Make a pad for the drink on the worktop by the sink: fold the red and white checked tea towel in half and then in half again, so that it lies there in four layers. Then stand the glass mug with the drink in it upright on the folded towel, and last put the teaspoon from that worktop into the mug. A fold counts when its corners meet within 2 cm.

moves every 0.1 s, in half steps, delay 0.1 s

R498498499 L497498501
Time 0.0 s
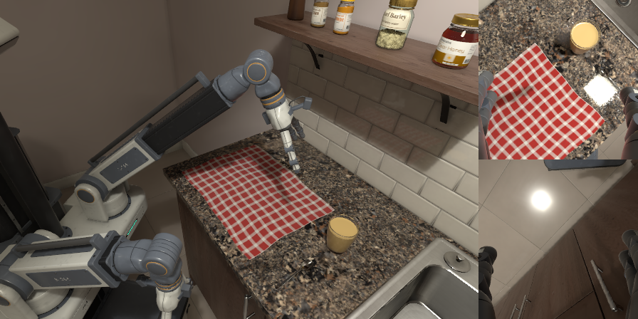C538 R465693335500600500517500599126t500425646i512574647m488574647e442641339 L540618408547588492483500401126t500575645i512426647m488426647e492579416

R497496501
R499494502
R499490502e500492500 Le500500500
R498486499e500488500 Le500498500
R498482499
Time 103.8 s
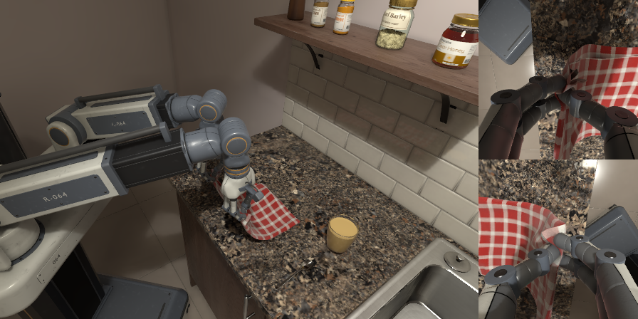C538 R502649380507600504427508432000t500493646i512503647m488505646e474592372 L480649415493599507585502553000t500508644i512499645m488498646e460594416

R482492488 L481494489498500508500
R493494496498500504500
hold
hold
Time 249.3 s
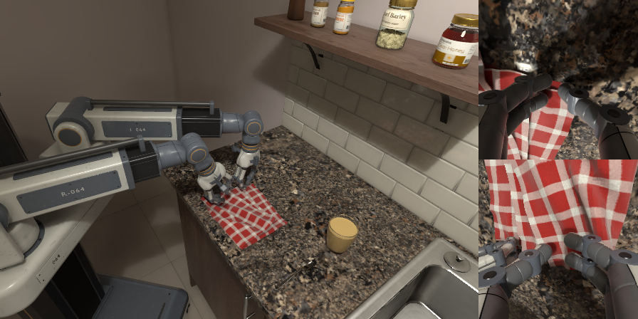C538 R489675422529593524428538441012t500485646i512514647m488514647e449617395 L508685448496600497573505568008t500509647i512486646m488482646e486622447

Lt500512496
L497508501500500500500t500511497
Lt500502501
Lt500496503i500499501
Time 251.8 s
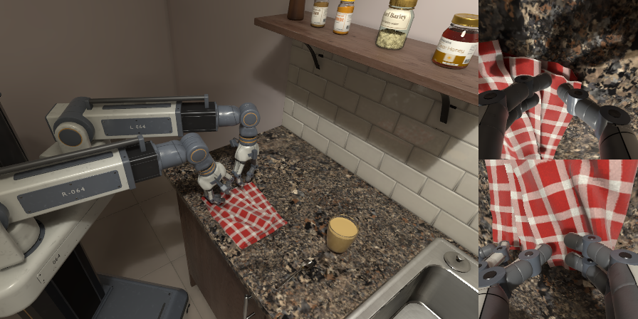C538 R489675422529593524428538441012t500485646i512514647m488514647e449617395 L508677444501599486576508564014t500509646i512485647m488472646e482615450

L498496495
hold
hold
R513492489497500505500
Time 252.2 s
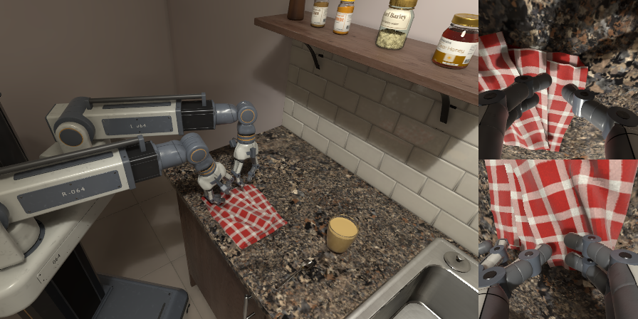C538 R489675422529593524428538441012t500485646i512514647m488514647e449617395 L508676443503598482578509562016t500512646i512485647m488472646e481615450

R532486479494498511500
R551482469494498515500
R563480459492498519500
R571482457492496519500
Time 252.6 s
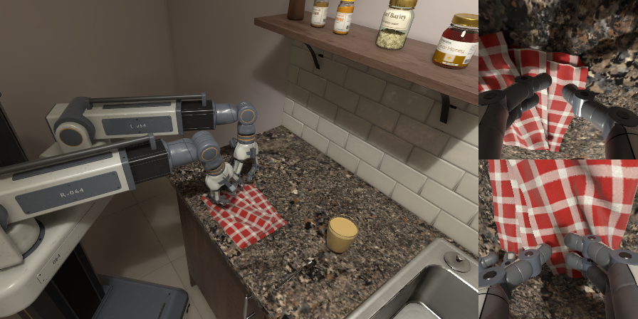C538 R497672417521596520426529439012t500485646i512514647m488514647e465613394 L508676443503598482578509562016t500512646i512485647m488472646e481615450

R574488456493496517500
R573496458492498514500
R574500461493498512500
R573504462496498511500
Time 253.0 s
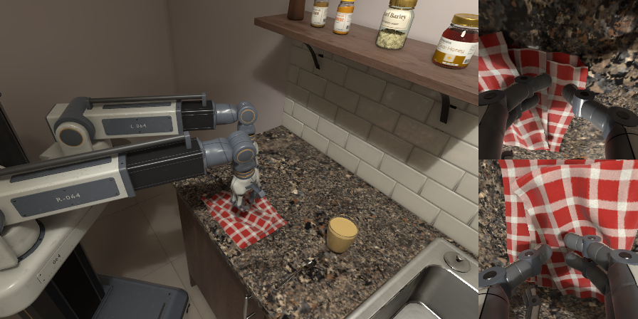C538 R513671408508598515425516436012t500485646i512514647m488514647e487611390 L508676443503598482578509562016t500512646i512485647m488472646e481615450

R568504464497498510500
R557504470496498507500
R542502477497498505500
R522500489498500504500
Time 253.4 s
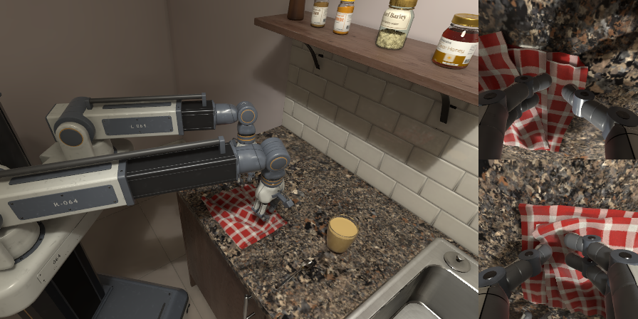C538 R527672401501599513425509435012t500485646i512514647m488514647e504611386 L509676443503598482578509562016t500512646i512485647m488472646e481615450

R505498496
hold
hold
hold
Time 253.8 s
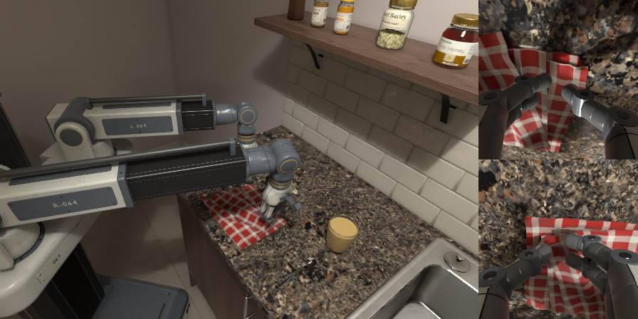C538 R529672400500599512425508435012t500485646i512514647m488514647e505612386 L508676443503598482578509562016t500512646i512485647m488472646e481615450

hold
hold
R496496498
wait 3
Lt500503500i500486500m500497500
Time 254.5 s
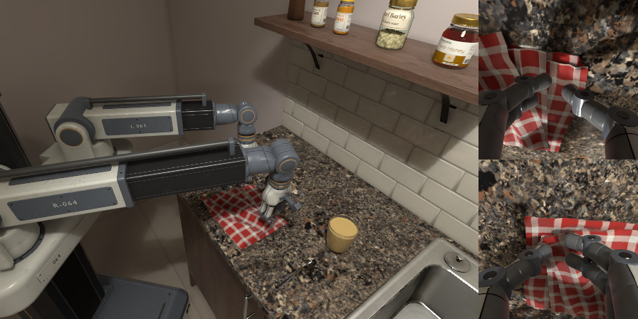C538 R529672400500599512425508435012t500485646i512514647m488514647e505611386 L508676443503598482578509562016t500512646i512485647m488472646e481615450

hold
Lt500503500i500485500
hold
Li500496500
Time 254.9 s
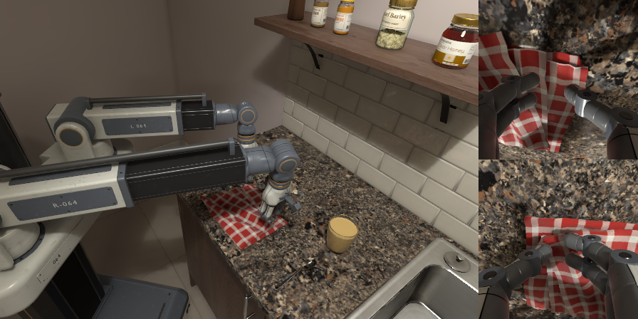C538 R529672400500599512425508435012t500485646i512514647m488514647e505611386 L509676443503598482578509562028t500515646i512470647m488469647e481615450

hold
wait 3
L481496497494506503500
L464494494489514508500
R497496501 L449492493484518512500
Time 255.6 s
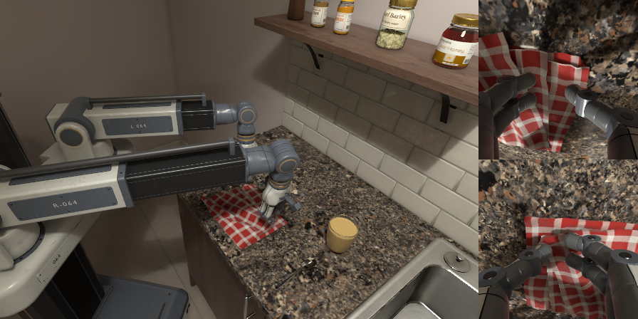C538 R529672400500599512425508435012t500485646i512514647m488514647e505611386 L506676442501598479579512559029t500516646i512469647m488469646e480615452

L442494493482520513500
L441500491484518512500
L447504489488514509500
L452510488494508506500
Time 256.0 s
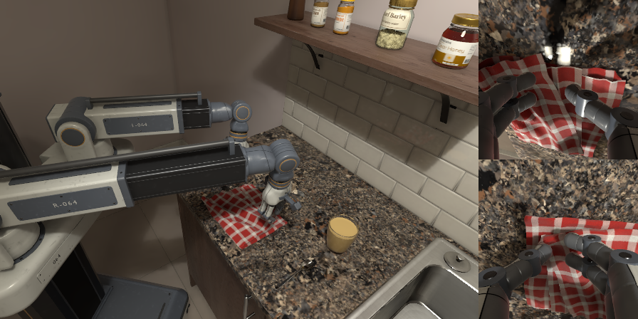C538 R529672400500599512425508435012t500485646i512514647m488514647e505611386 L494676440489594468585525546029t500516646i512469647m488469646e475617455

L455516487
L459518487
L467514489
R498498499 L481506494
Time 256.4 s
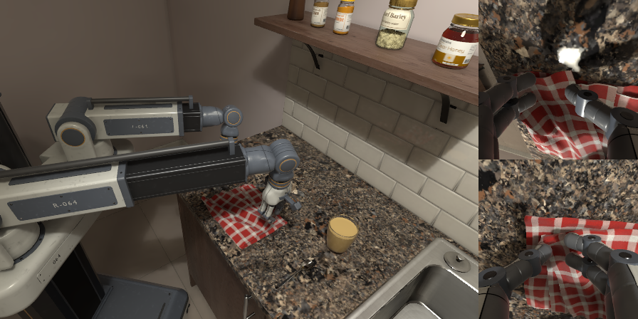C538 R529672400500599512425508435012t500485646i512514647m488514647e505611386 L485679438487594467586527544029t500516646i512469647m488469646e468620453

hold
hold
L498498499
L496500498
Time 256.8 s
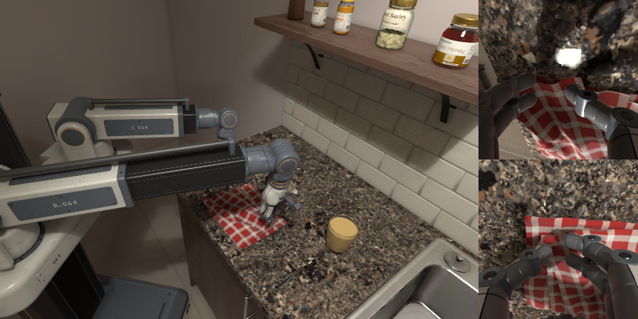C538 R529672400500599512425508435012t500485646i512514647m488514647e505611386 L484680437487594467585527544029t500516646i512469647m488469646e467621452

L496506498
L498512499
L498514499
L498512499
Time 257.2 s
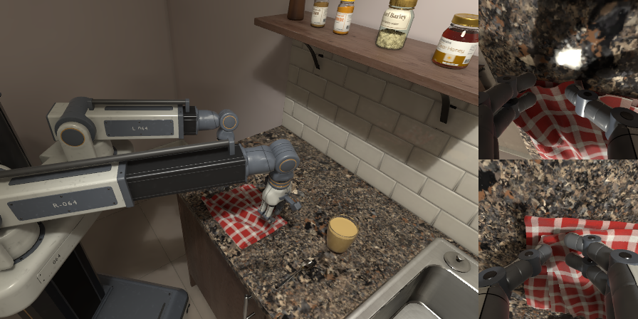C538 R529672400500599512425508435012t500485646i512514647m488514647e505611386 L484683437487594467585528544029t500516646i512469647m488469647e467623452

L498510499
L498508499
hold
Lt500502501
Lt500504502
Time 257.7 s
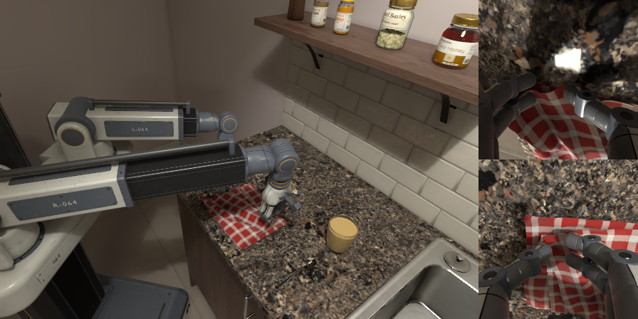C538 R529672400500599512425508435012t500485646i512514647m488514647e505611386 L484684437487594467586527544028t500514645i512469647m488469646e467624452

Lt500506503
Lt500507503
L499504502t500508503
L503504506t500509503
L506504510
L507504513t500510503
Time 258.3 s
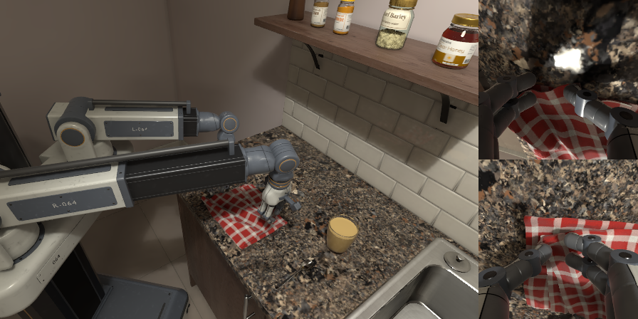C538 R529672400500599512425508435012t500485646i512514647m488514647e505611386 L484684438487594467586527544028t500514645i512469647m488469647e468624453

L508504511t500511503
L508504511t500512503
L509504512t500513503
L511504513t500513503
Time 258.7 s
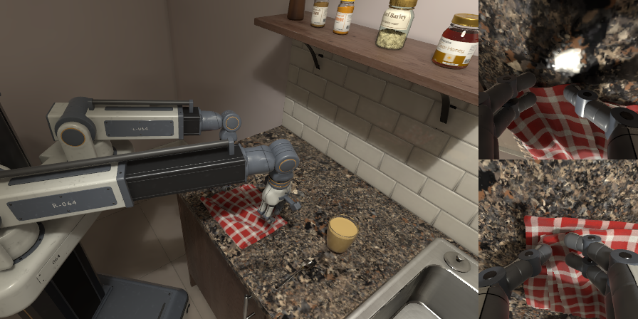C538 R529672400500599512425508435012t500485646i512514647m488514647e505611386 L486684440487594467586527544028t500515645i512469647m488469646e470624455

L512504511
L514504512
L516504513t500511503
L516504513t500510503
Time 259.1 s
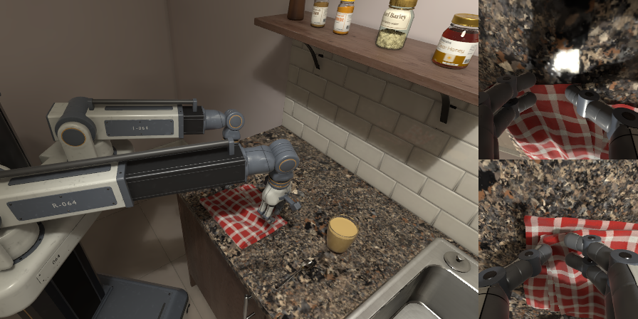C538 R529672400500599512425508435012t500485646i512514647m488514647e505611386 L489684443487594467586527544030t500516645i512469647m488469647e473624457

L514504512t500508504
L514504512t500507504
L514504512t500507504
L514504512
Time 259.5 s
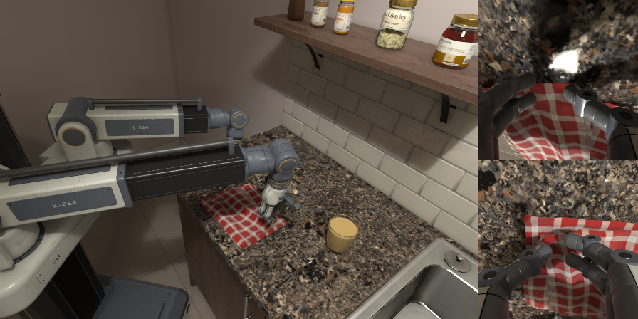C538 R529672400500599512425508435012t500485646i512514647m488514647e505611386 L492684445487594467586527544027t500513645i512469647m488469646e476624459

L509504509t500510503
Lt500512502
Lt500514502
Lt500515501
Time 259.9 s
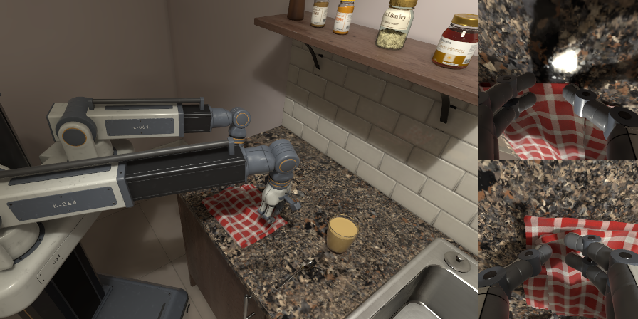C538 R529672400500599512425508435012t500485646i512514647m488514647e505611386 L493684446487594467586527544028t500514645i512469647m488469646e477624460

Lt500515502
Lt500513503
Lt500509504
Lt500506505
L505504503t500503506
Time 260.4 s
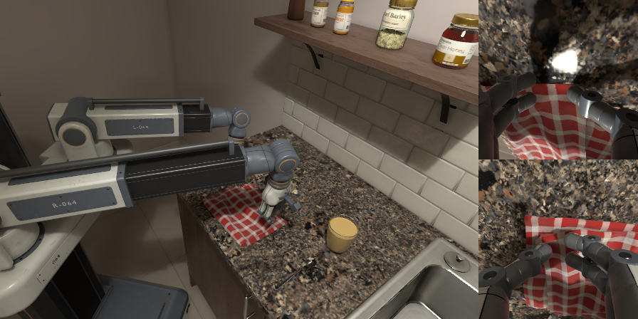C538 R529672400500599512425508435012t500485646i512514647m488514647e505611386 L493684446487594467586527544031t500517645i512469647m488469647e477624460

L511504506t500501506
L514506508t500501505
L515506510t500505503
L515504510t500512501
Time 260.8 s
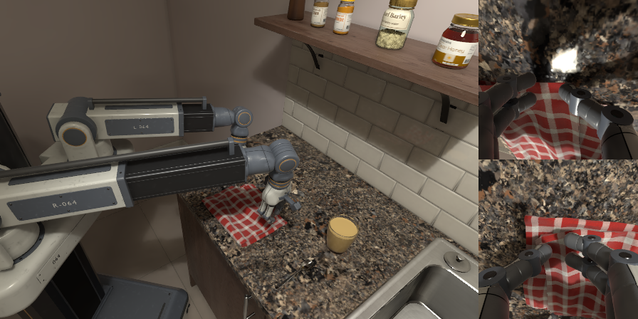C538 R529672400500599512425508435012t500485646i512514647m488514647e505611386 L496684448487594467586527544021t500508647i512469647m488469647e480624462

L515502510t500514498
L515502510t500512497
L515502510t500512496
L516500509t500512497
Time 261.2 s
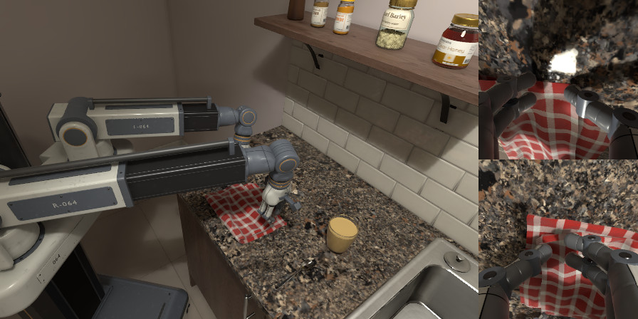C538 R529672400500599512425508435012t500485646i512514647m488514647e505611386 L499685450487594467585528544030t500517642i512469647m488469646e483625464

L514500508t500509501
L513498509t500503506
L513498509
L515500510
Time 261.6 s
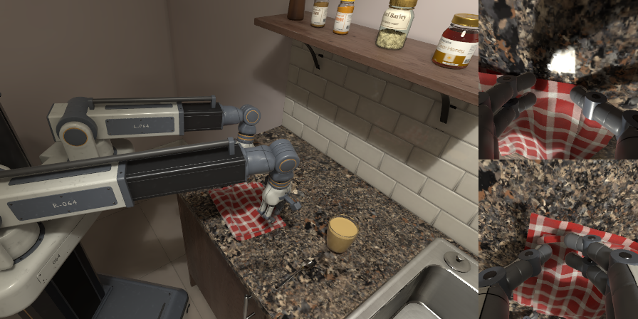C538 R529672400500599512425508435012t500485646i512514647m488514647e505611386 L502684452487594467586527544031t500518644i512469647m488469647e486624465

L515502510
L510502507
hold
hold
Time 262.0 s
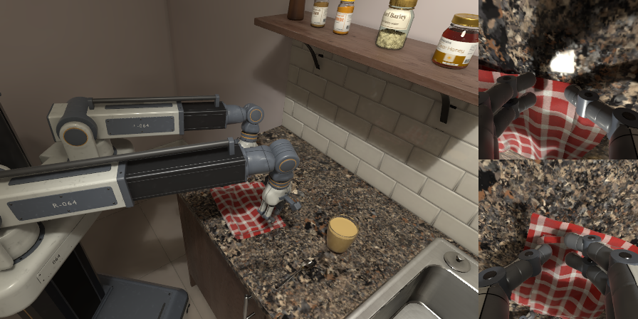C538 R529672400500599512425508435012t500485646i512514647m488514647e505611386 L505684454487594467586527544029t500515644i512469647m488469646e489624467

R499498518503500499500
R500498538507500499500 L500502500
R500498559512500500500
R501498573514502499500
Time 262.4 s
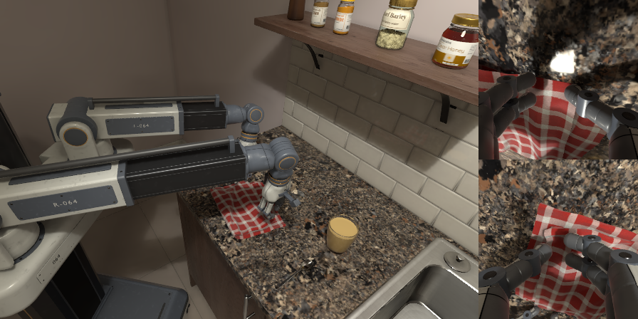C538 R529672407500599517425511435012t500485646i512514647m488514647e505612390 L505684454487594467586527544029t500515644i512469647m488469646e489624467

R501498582515502497500
R500498584515502497500
R501498582515502497500
R501500578515500497500
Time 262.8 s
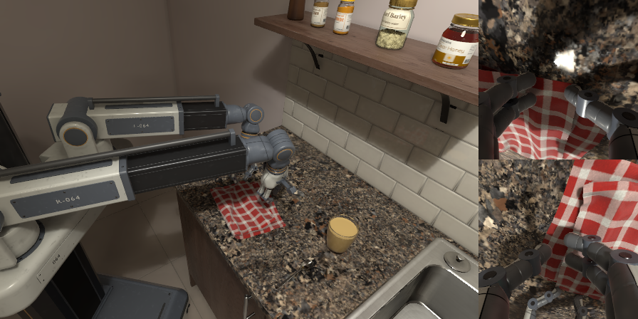C538 R529672426502596528424519438012t500485646i512514647m488514647e504613400 L505684454487594467586527544029t500515644i512469647m488469647e489624467

R500506564514500499500
R496512550513502500500
R494520540513502500500
R493524537513502500500
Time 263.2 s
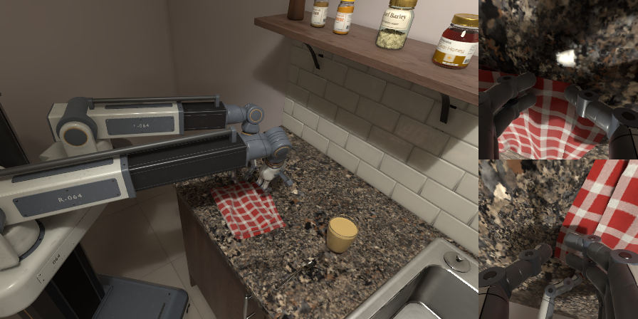C538 R529675438503593537423525441012t500485646i512514647m488514647e504617406 L505684454487594467586527544029t500515644i512469647m488469646e489624467

R493524533512500502500
R495518529511500501500
R498510517
R497502505
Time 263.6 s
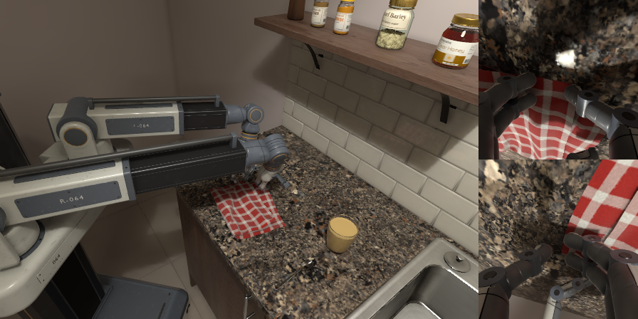C538 R528679444502590543423529443012t500485646i512514647m488514647e504622408 L505684454487594467586527544029t500515644i512469647m488469646e489624467

hold
hold
R498506499
R498514499
R500514500
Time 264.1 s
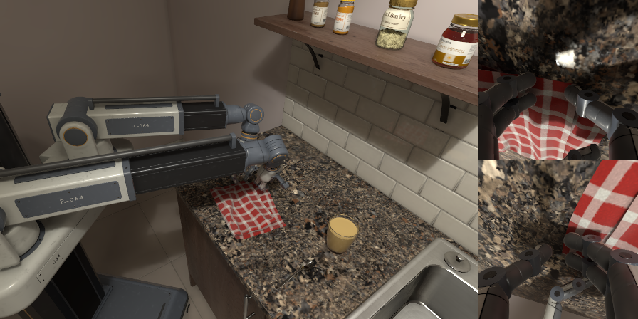C538 R528681444502590543423529443012t500485646i512514647m488514647e504624408 L505684454487594467586527544029t500515644i512469647m488469646e489624467

R501510498
R499508497
R498508499
hold
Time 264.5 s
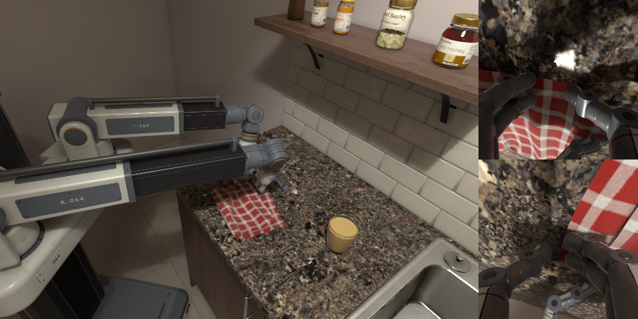C538 R528683444502590543423529443012t500485646i512514647m488514647e504626408 L505684454487594467586527544029t500515644i512469647m488469646e489624467

hold
hold
Ri500501500 L504502502
Ri500502501 L509502505
L513502505
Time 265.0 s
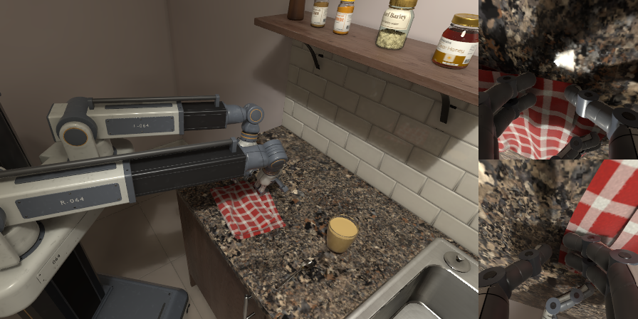C538 R528684444502590543423529443012t500485646i512513646m488514647e504626408 L505684454487594467586527544029t500515644i512469647m488469646e490624467

L513502505
L515502506
L515502506
Ri500503501 L515502506
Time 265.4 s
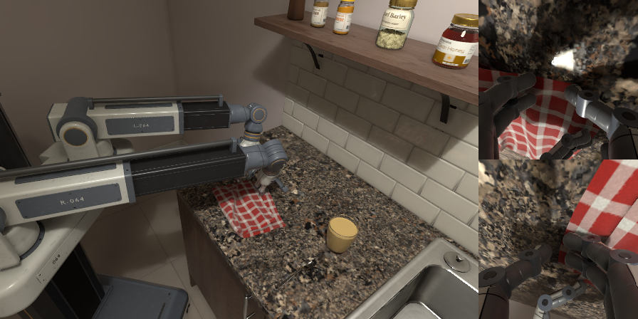C538 R528684444502590543423529443012t500485646i512513646m488514647e504626408 L508684455487594467586527544029t500515644i512469647m488469647e493624468

L512502507
L507502504
hold
hold
